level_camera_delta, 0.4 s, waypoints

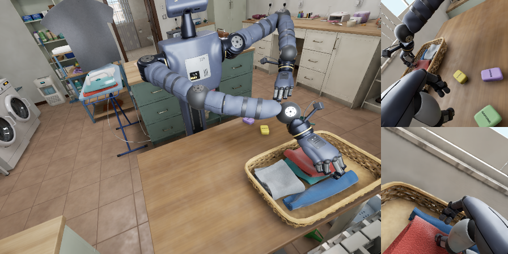R 367 518 380, 27 95 -13, 33 -22 -92, 27, tips 15 27 124, 24 69 125, 6 68 125, -9 40 65, -21 39 59. L 347 476 762, -4 100 -8, 41 9 91, 29, tips 15 -25 124, 24 -69 126, 7 -69 125, -10 -40 66, -22 -39 59. Base. Camera 584, -9 59 80, 99 15 0

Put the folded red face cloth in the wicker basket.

R501500498500500500505t500496500i500500500m500501500r500500500l500500500 L500500500499500500499t500500500i500502500m500502500r500500500l500500499 B500500500
